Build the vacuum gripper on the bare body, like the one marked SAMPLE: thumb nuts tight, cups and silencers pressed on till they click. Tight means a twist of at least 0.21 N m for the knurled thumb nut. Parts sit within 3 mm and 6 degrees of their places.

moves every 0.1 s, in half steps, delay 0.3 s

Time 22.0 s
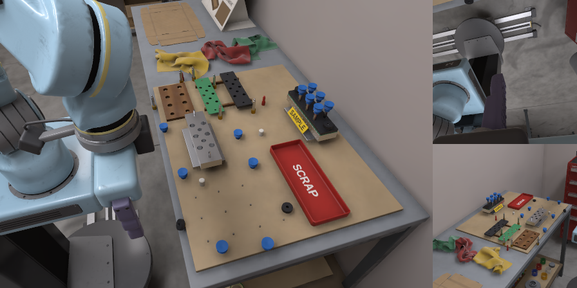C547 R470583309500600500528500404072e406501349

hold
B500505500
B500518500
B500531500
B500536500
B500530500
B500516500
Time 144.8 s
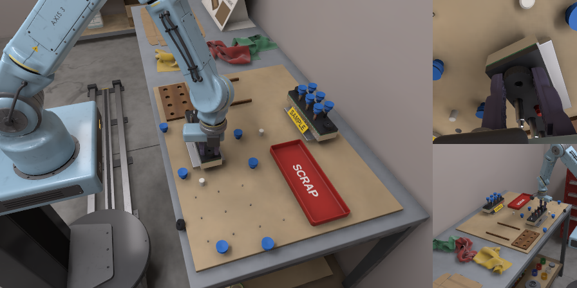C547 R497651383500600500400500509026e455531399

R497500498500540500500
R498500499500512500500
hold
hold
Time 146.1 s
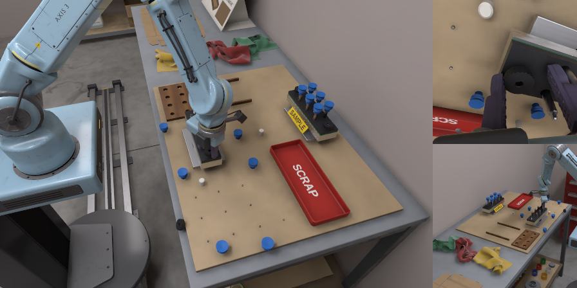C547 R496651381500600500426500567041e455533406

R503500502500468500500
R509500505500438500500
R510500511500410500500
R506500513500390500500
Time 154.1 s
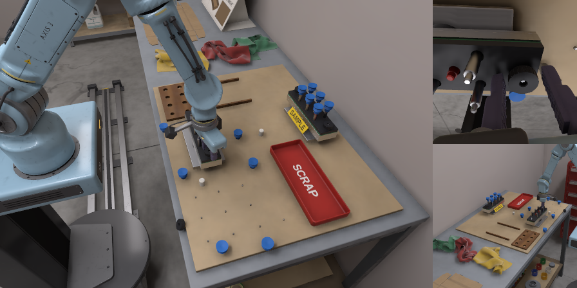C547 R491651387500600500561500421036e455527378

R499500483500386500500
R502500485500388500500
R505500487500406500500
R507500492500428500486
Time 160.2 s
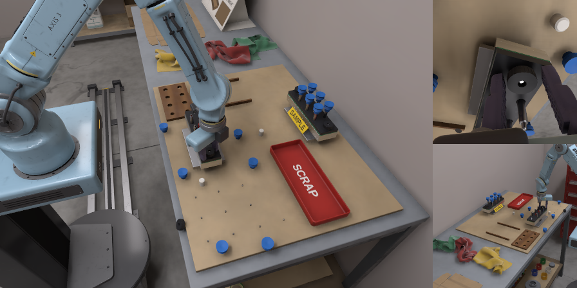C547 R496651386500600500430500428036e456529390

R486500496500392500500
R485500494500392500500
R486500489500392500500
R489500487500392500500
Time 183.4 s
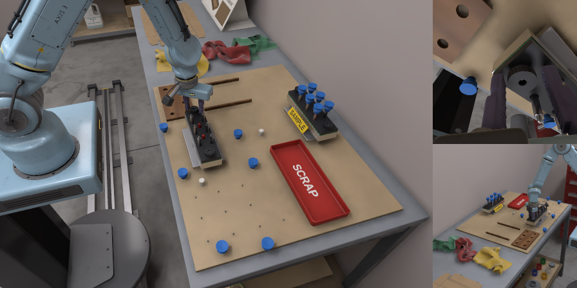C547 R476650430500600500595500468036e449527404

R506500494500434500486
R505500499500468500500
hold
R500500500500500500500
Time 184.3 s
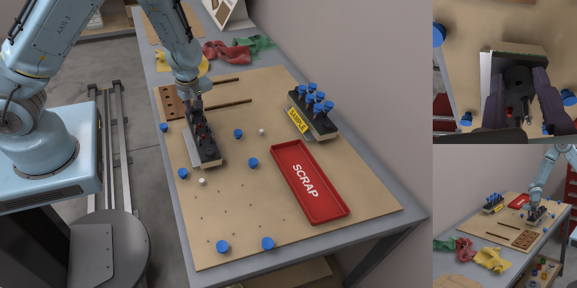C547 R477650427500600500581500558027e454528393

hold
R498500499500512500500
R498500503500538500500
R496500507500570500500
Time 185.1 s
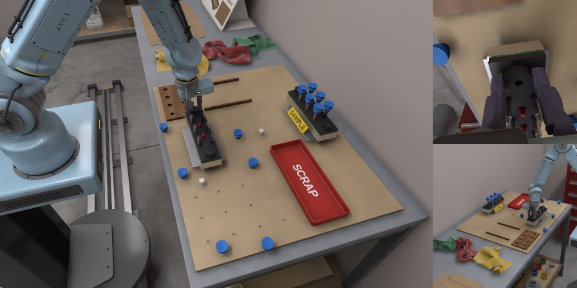C547 R476650428500600500594500535027e453528396

R504500509500618500500
R507500509500618500500
R509502505500618500500
R508502502500606500500
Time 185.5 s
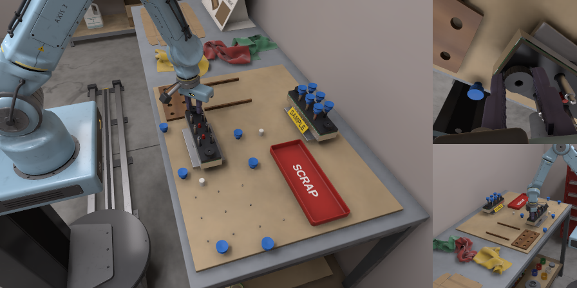C547 R477650431500600500582500442027e449527405

R506502501500578500500
R502502501499550502500
R502502501499542502500
R500502500500540500500
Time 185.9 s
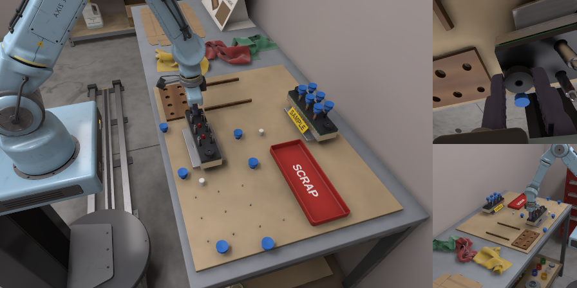C547 R480650432501600500515500401027e445527413

R501502498500540500500
R503502499499552502500
R505502496499584502500
R506502494500608500500
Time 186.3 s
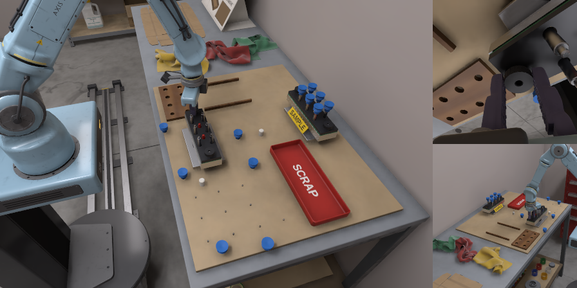C547 R481650432501600500485500401027e444528416

R507502492500616500500
R503502490502618501500
R501502491502618501500
R499502490500618500500
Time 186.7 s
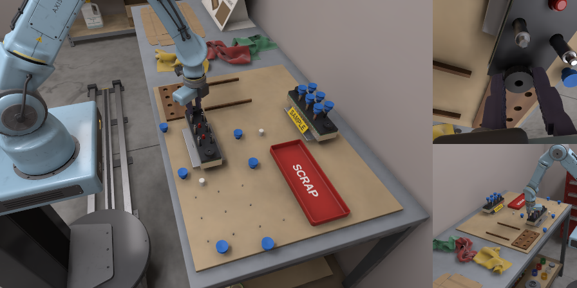C547 R482650431501600500428500431027e441529421

R496502491500620500500
R495502492500612500500
R494500494500592500500
R497500498500566500500
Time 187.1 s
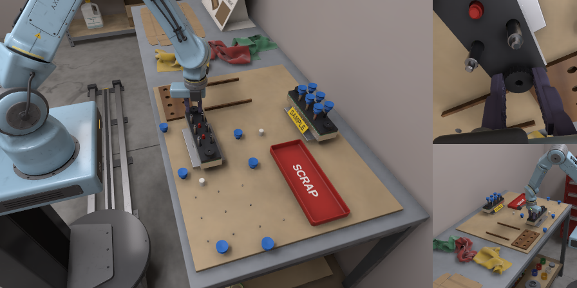C547 R483650428500600500401500512027e437531429

R497500501500536500500
hold
hold
R500500500
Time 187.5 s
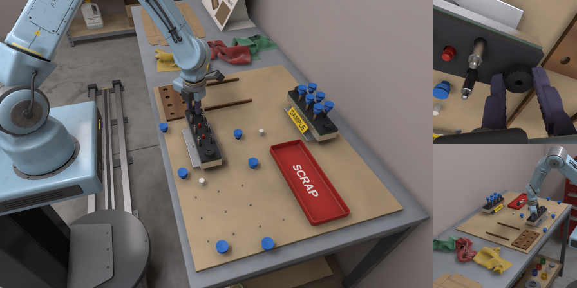C547 R482650426500600499425500566027e434534436

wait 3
R500500500500500500514
R500500500500500500509
hold
hold
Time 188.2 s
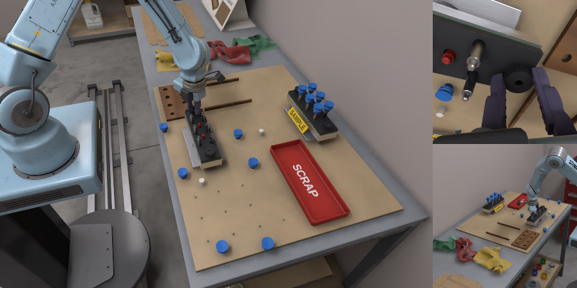C547 R482650426500600499426500567027e433534437

hold
R503500502500482500500
R509502505500452500500
R509502508502422501500
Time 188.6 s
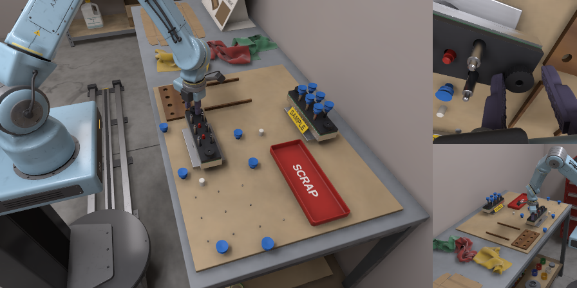C547 R482650426500600499426500568036e433535437

R506500513502400501500
R502500515500386500500
R499500518500382500500
R497500517500384500500
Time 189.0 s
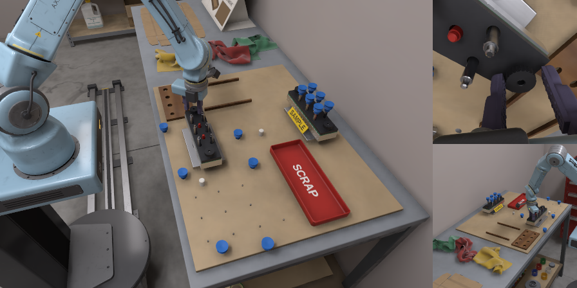C547 R483651427500600500405500531036e436533433

R494500515500382500500
R490500513500382500500
R488500509500382500500
R484500507500386500500
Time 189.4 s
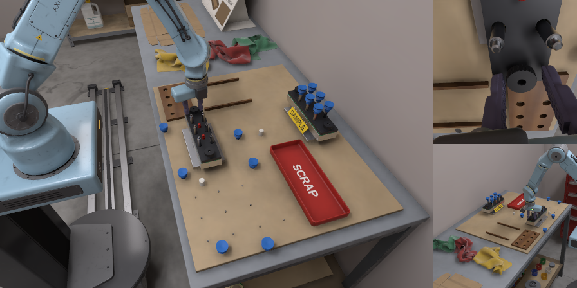C547 R483651431500600500416500446036e440530425

R482498503500386500500
R481500500500384500500
R484502495500384500500
R484502493499384502500
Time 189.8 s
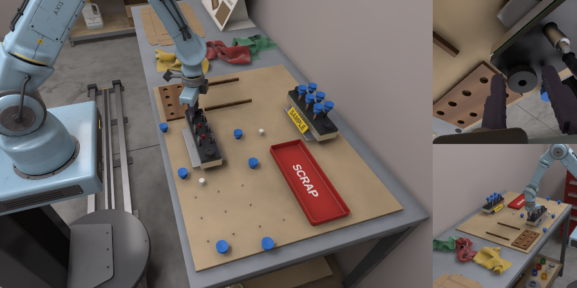C547 R481651433500600500477500403036e443528418

R486500489500384500500
R489500487500384500500
R495500485500384500500
R496500484500382500500
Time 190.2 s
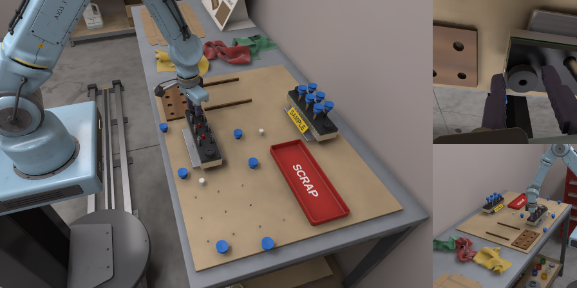C547 R477651432500600500561500420036e446527410

R500500481500382500500
R505500484500396500500
R508500491500414500486
R507500497500446500500
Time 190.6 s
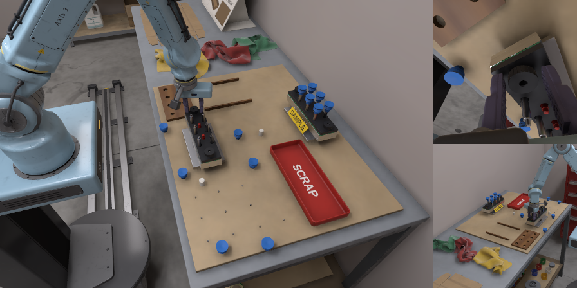C547 R475651428500600500600500507036e450527401

R504500498500476500500
hold
hold
hold
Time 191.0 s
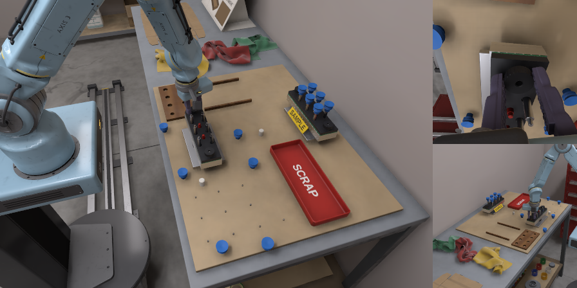C547 R477651427501600500582500557027e454528394

R498500499500502500490
hold
hold
R497500501500520500500
R496500502500550500500
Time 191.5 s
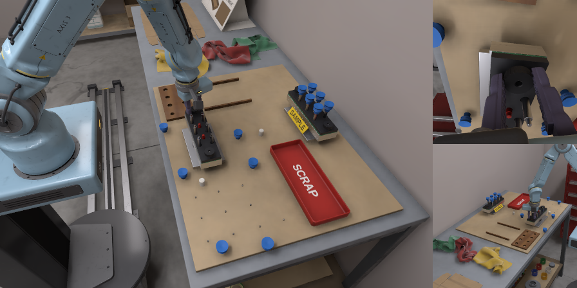C547 R477651427501600500581500559026e454528394

R496500507500580500500
R497500510500604500500
R497500512500618500500
R500500512500620500500
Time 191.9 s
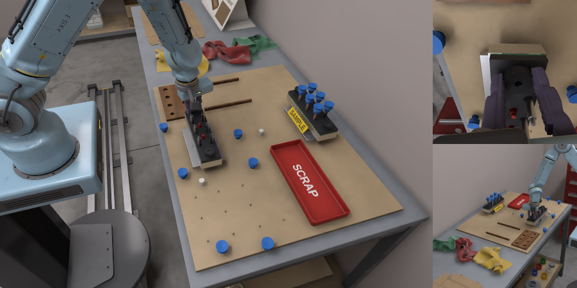C547 R477651427501600500589500545026e453528395

R503500511500620500500
R506498510500620500500
R507498509500622500500
R509500508500622500500
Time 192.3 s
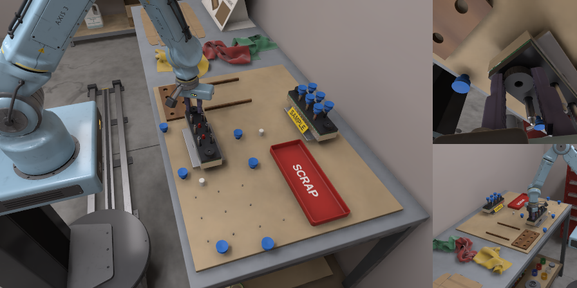C547 R477651429500600500597500477026e449527404

R509498505500602500500
R505498503500570500500
R503498502500550500500
R502498501500544500500
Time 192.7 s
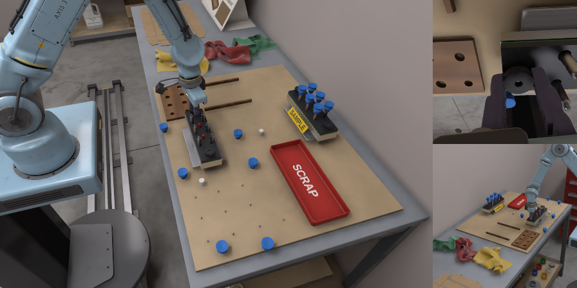C547 R479651432500600500534500406026e446527412

R503498499500542500500
R503498499500542500500
R505498499500562500500
R507500497500594500500
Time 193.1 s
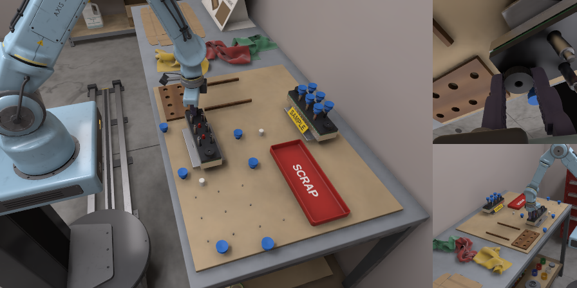C547 R480651432500600500494500400026e444528416

R509500493500614500500
R506500490500620500500
R504500489500620500500
R503502488500620500500
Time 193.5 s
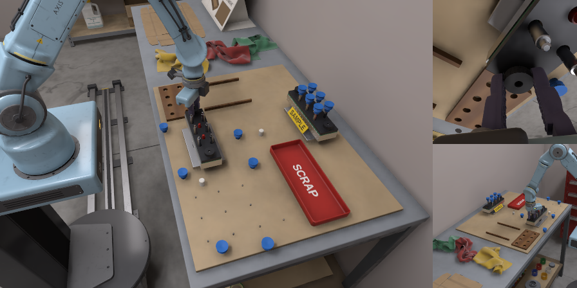C547 R482651431500600500449500414026e442529420

R501502487500618500500
R498502487500618500500
R495502488500608500500
R495500492500588500500
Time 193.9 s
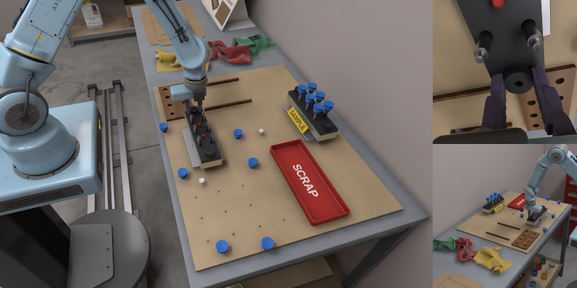C547 R483651429500600500401500485026e439531428

R496500495500560500500
R498500499500526500500
hold
hold
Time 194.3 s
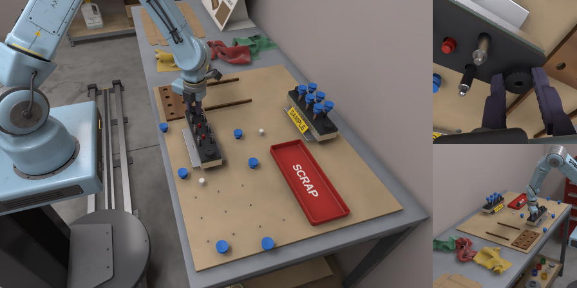C547 R482651426500600500419500558026e434534436

R500500500500500500514
R500500500500500500510
hold
hold
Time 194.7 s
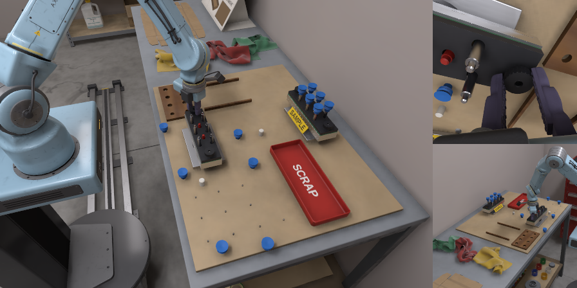C547 R482651426500600500426500567026e433535437

R502500501500494500500
R505500503500468500500
R509500505500438500500
R509500508499410502500
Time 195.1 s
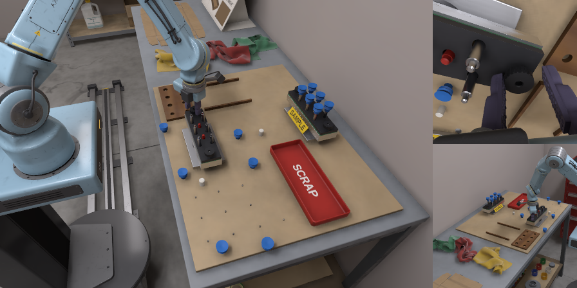C547 R482651426500600500426500567036e433535437

R505500515499392502500
R501500517500384500500
R497498517500382500500
R494498515500384500500
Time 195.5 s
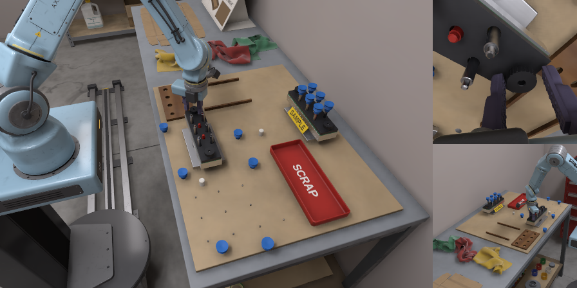C547 R484651427500600500405500531036e436533433

R491500515500382500500
R487500511500384500500
R483500509500382500500
R484500504500384500500
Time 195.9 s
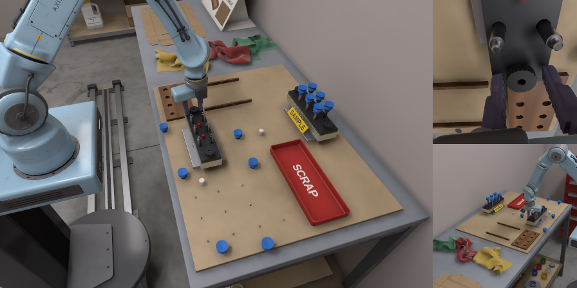C547 R483651431500600500416500446036e440530425

R483500501499386502500
R485500498499386502500
R485500494500384500500
R487500490500384500500
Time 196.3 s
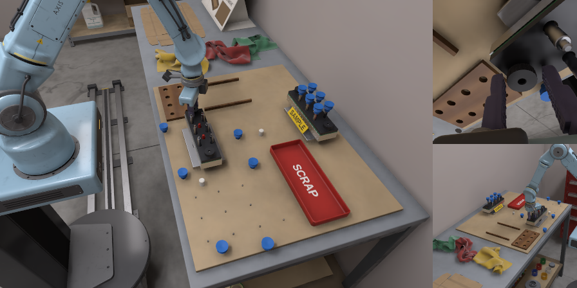C547 R480651433500600500489500401036e443528417

R488500488500386500500
R491500488500382500500
R495500485500382500500
R499502483500382500500
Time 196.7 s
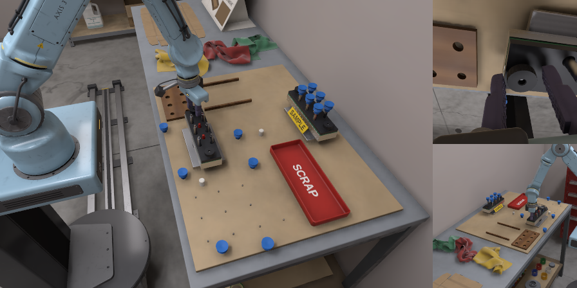C547 R477651432500600500568500427036e447527409

R501502482500386500500
R505500487502404501500
R507500492502430501486
R507502497500462500500
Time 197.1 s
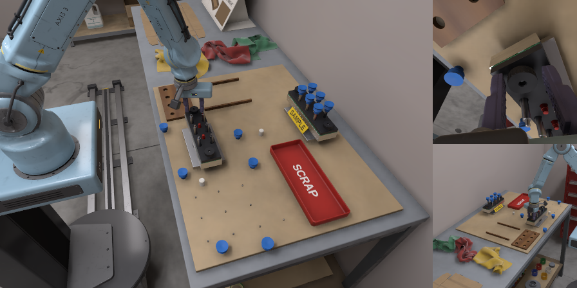C547 R476651429500600500600500507036e451527400

R503500499500488500500
hold
hold
hold
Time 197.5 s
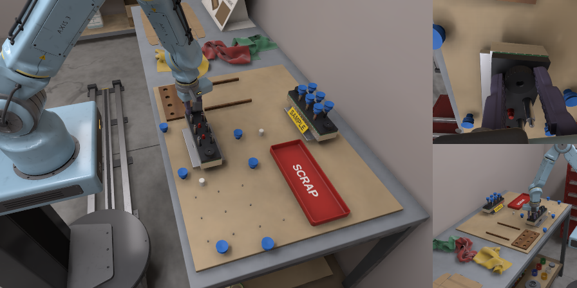C547 R477651427500600500582500558028e454528394

R497500501500500500490
hold
hold
hold
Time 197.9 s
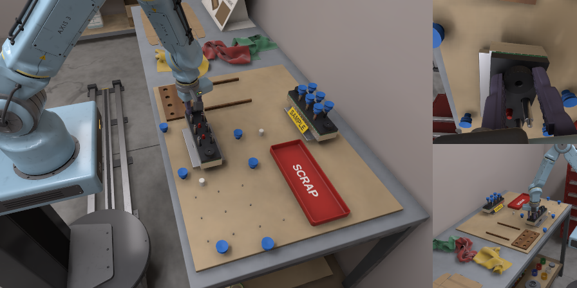C547 R477651427500600500581500558027e454528393

R497500501500508500500
R497500505500532500500
R498500508500562500500
R497500512500592500500
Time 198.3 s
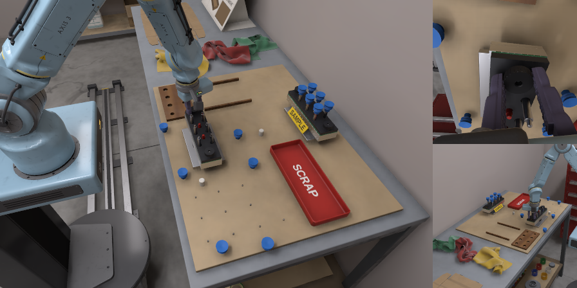C547 R477651427500600500582500558027e454528394

R498500515500608500500
R500500516500616500500
R502500515500620500500
R505500515500620500500
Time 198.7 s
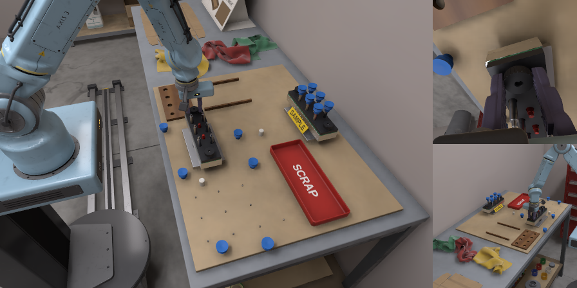C547 R476651428500600500598500519027e452528398

R507500511500616500500
R508500510500616500500
R510500506500620500500
R510500503500618500500
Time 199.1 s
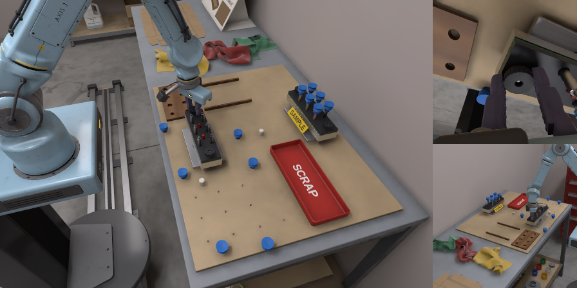C547 R477651431500600500577500437027e448527407

R512500500500618500500
R511500497500618500500
R509500496500616500500
R507500492500616500500
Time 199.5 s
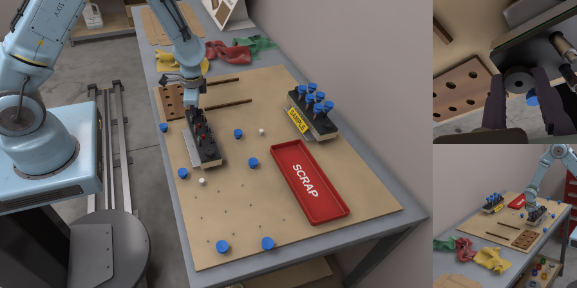C547 R480651432500600500500500400027e444528416

R506500490500618500500
R503500488500618500500
R501500487500620500500
R498500487500618500500e482512534
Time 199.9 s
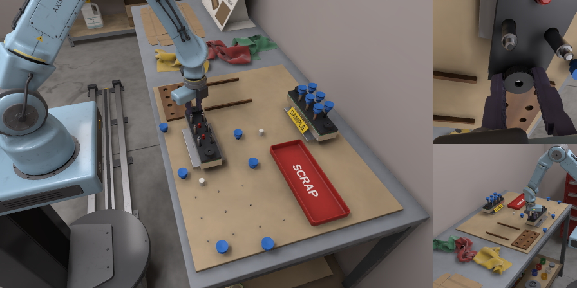C547 R483651430500600500417500444027e441530423

R494498490500614500500
R493498491500598500500
R494498494500572500500
R497498498500540500500
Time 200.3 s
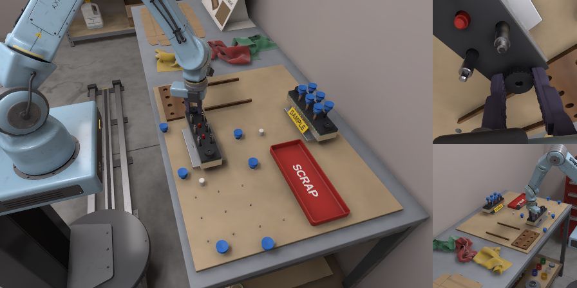C547 R483651427500600500404500529027e437532431

hold
hold
R499498502500500500515
R499498502500500500509
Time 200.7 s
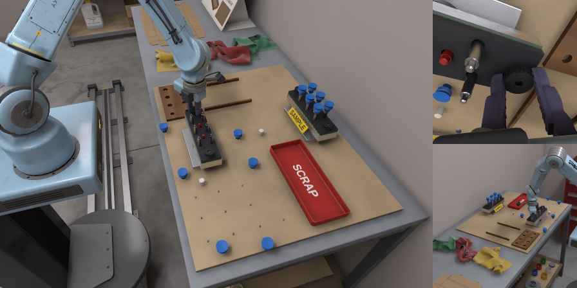C547 R482651426500600500426500568027e434535437

hold
R498500503500498500500
R499500502500492500500
R505500503500466500500
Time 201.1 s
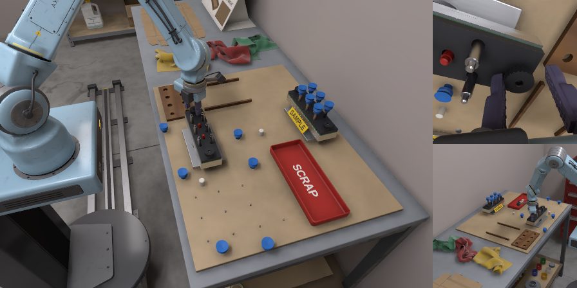C547 R482651426500600500427500568037e434535437

R509500505500436500500
R508498510500408500500
R505498512500392500500
R502500515500386500500
